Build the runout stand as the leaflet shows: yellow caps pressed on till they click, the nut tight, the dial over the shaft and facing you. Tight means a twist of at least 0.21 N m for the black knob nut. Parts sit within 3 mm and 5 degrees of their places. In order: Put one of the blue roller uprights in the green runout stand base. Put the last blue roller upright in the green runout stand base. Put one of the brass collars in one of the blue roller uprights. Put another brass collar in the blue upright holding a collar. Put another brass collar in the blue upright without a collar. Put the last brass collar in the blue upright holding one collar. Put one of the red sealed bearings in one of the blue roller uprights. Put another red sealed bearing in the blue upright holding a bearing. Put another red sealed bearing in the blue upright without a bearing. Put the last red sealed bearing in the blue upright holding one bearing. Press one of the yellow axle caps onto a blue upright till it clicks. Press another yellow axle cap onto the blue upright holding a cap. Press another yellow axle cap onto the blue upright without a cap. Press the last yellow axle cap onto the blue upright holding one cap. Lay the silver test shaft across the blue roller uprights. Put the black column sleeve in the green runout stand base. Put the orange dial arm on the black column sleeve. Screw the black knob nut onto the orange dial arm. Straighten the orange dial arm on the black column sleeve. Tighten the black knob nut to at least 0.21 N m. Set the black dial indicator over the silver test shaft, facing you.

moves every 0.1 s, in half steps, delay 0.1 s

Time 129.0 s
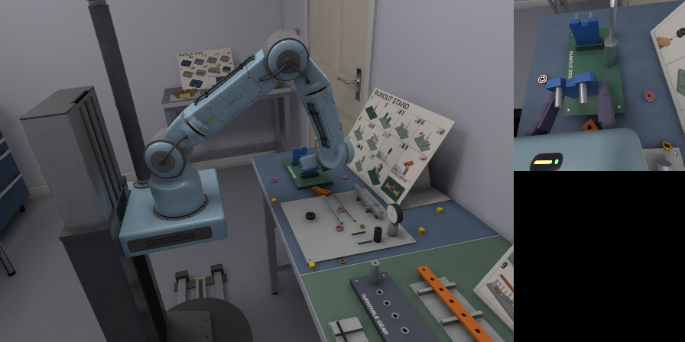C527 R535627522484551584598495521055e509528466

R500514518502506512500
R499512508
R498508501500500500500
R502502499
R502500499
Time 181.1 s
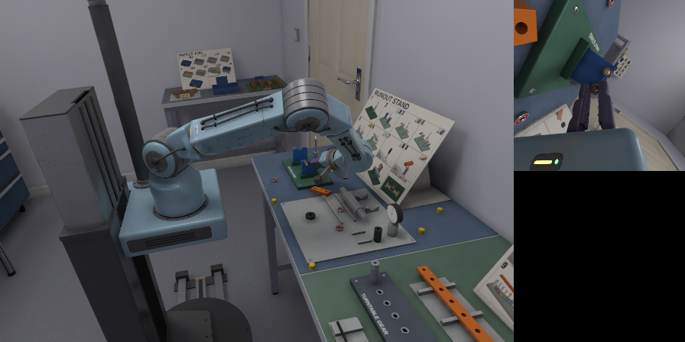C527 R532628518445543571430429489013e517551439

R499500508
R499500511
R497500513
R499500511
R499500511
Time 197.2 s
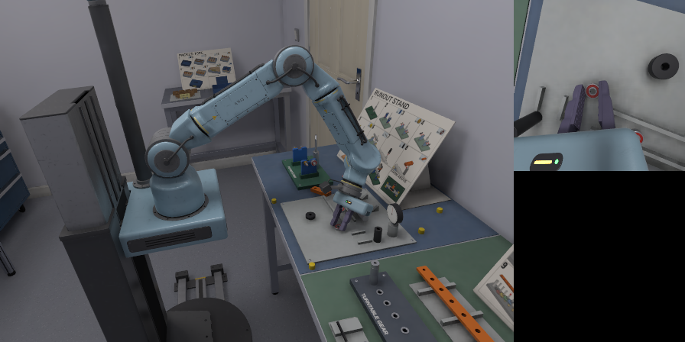C527 R537644448456582463435500576021e513535477

R499472514511498504500
R494474536528498506500
R493478560544496510500
R488482580559492512500
R485484592567492512500
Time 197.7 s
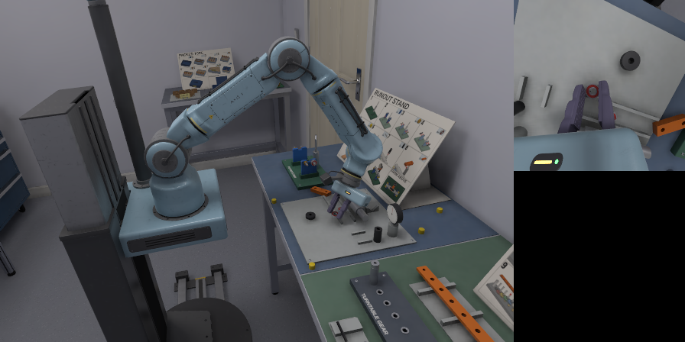C527 R536638461452587487432473569021e510529468

R480484596571492511500
R483484596572494509500
R482482595572494506500
R479480595573494504500
R478478590572496503500
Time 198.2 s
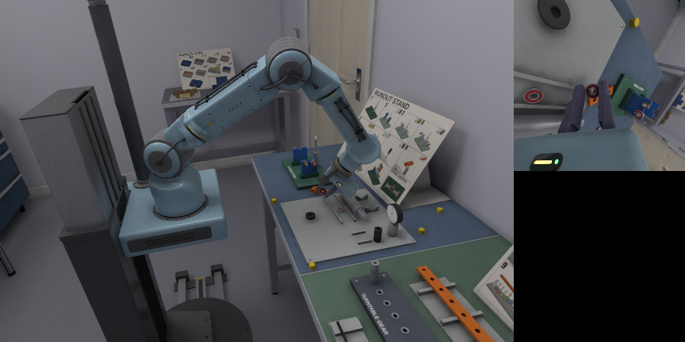C527 R531633486445575537432434531021e510532450

R479474592571498501500
R483474586567500500500
R483478581563500498500
R486488565546502499500
R488496551527502498500
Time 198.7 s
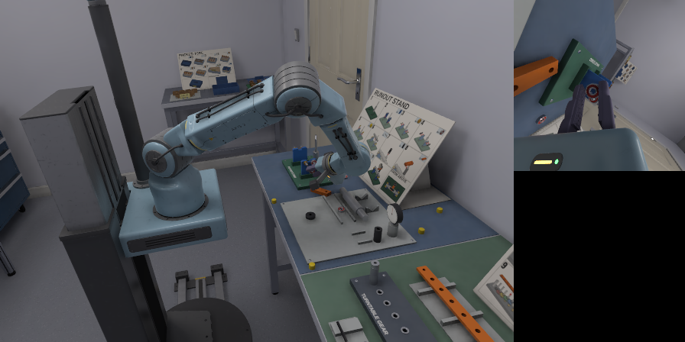C527 R526627508444544570431428490021e513544436

R492500535
R495502519504500499500
R496502508
hold
hold
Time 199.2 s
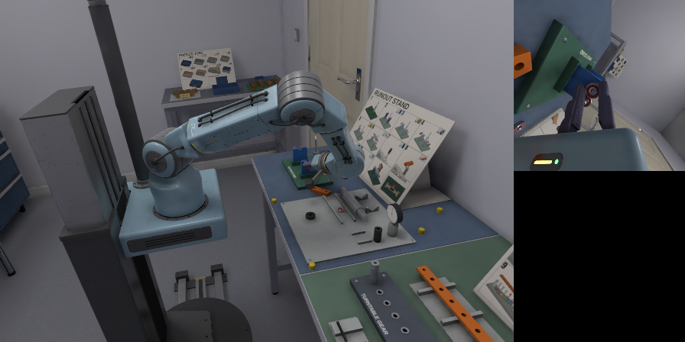C527 R524627513445541573430430487021e514546436

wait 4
R500500500498500501500
R500502503494500499500
R498502504
R498502507497500500500
R499500508
R499500511
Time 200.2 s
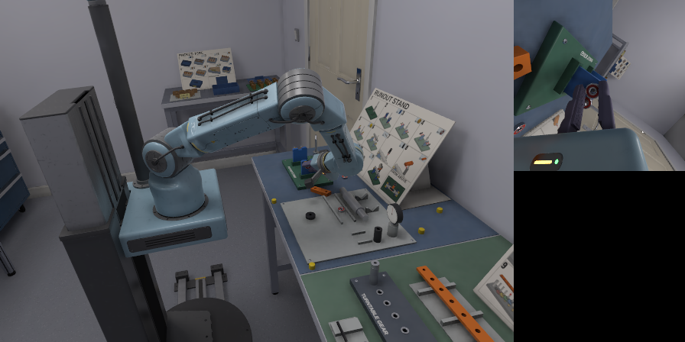C527 R524628514445543572430429489021e514545438

R496500511
R497500513
R497502515
R497504518
R497502513
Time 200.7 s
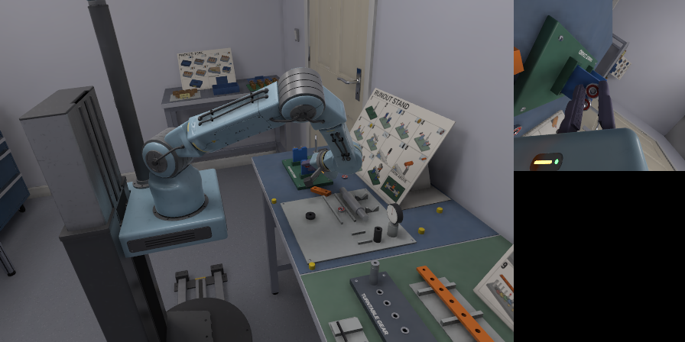C527 R524628517445543572430429489021e515546440

R498502510
hold
R499504498
R499504496
hold
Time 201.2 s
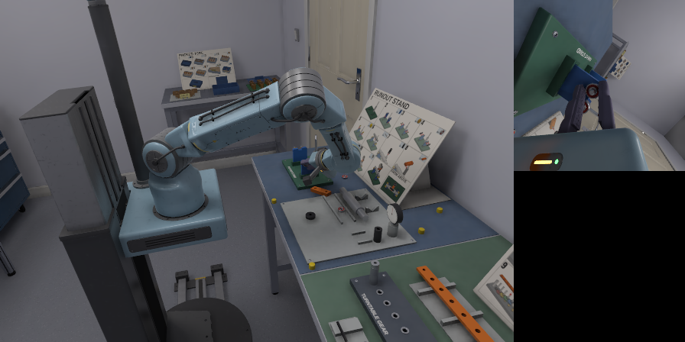C527 R523628518445543572430429488021e515546440

hold
hold
R500500500500500500500
hold
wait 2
R500500500500500500514
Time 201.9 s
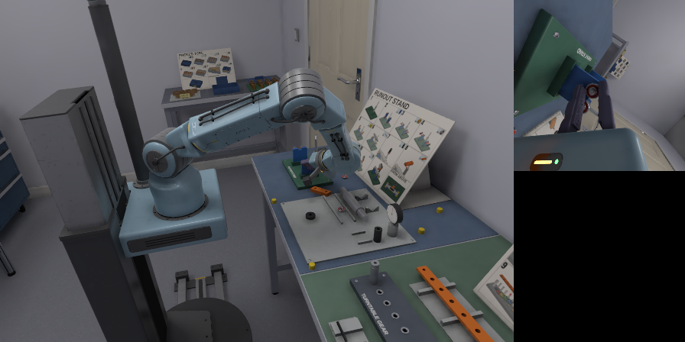C527 R523628518445543572430429488021e515546440

R502500499500500500506
hold
hold
hold
R500498500
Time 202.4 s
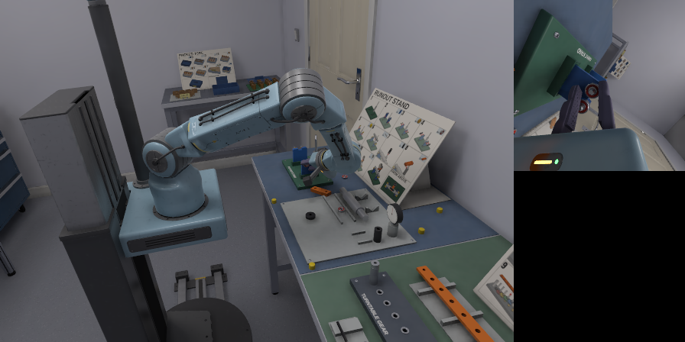C527 R523628518445542572430429488027e515546440

R499496498
R501496494
R507496489498500501500
R514492483494504505500
R517490483489510512500
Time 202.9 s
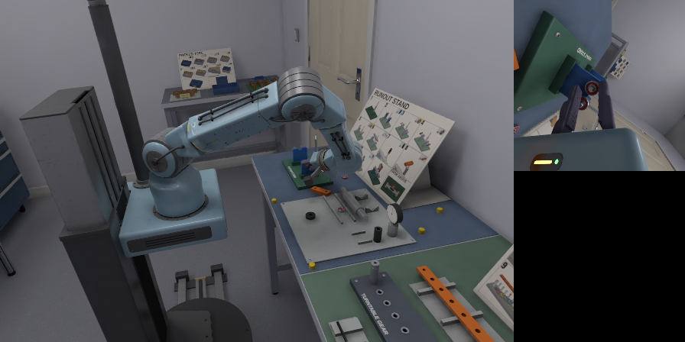C527 R525626515445543572431428491027e514544439

R517490489479520522500
R516494495471528531500
R514496499468534534500
R513498500466536538500
R511496501468536539500
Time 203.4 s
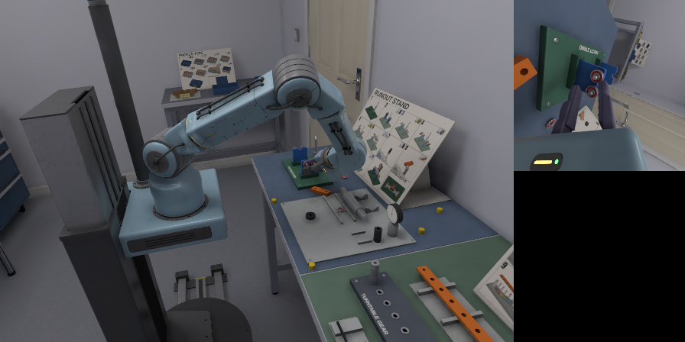C527 R529625514452547574456414526027e512537445

R511496501470538540500
R512496498470538540500
R512496498472538538500
R514498501472540538500
R520502502473540540500
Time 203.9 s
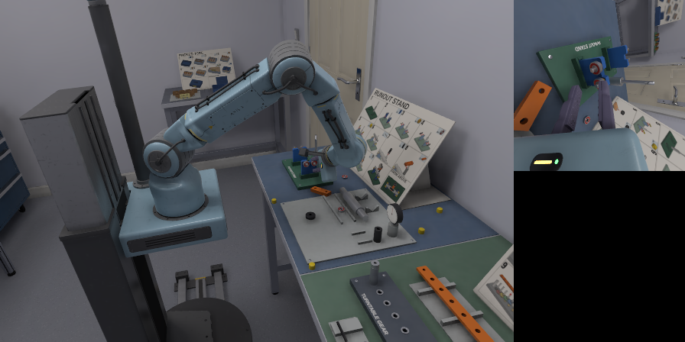C527 R532624513461552576504418557027e510531453

R529508504475540542500
R541512505477540542500
R550518508479542541500
R555522507479542541500
R553524505482542541500
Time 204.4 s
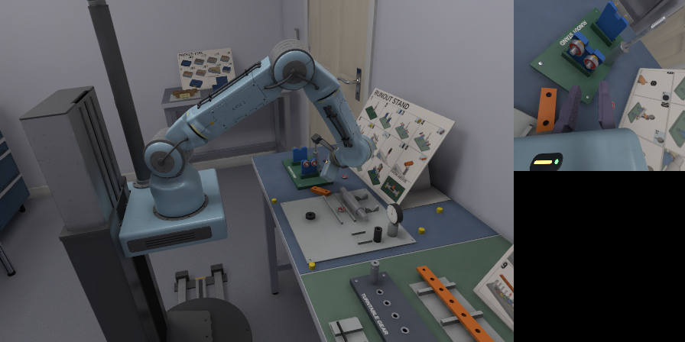C527 R544628515470555578556444561027e513533463

R553522505483544542500
R555522507483544542500
R554522510485544541500
R554522510487542541500
R549522509489540537500
